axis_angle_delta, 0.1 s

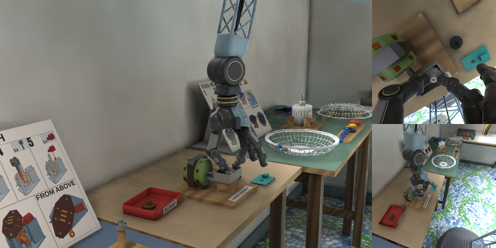R 511 -232 87, -3 -3 -100, -59 -80 5, 13, tips 0 -20 175, 30 95 176, 0 16 177, -30 95 176. Camera -22 808 480, 54 -81 -23, -84 -55 -2

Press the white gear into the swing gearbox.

position: 0.0 0.0 0.0; gripper: 2.3; thumb: 0.0 -0.4 0.0; index: 0.0 0.0 0.0; middle: 0.0 0.7 0.1; ring: 0.0 0.0 0.0
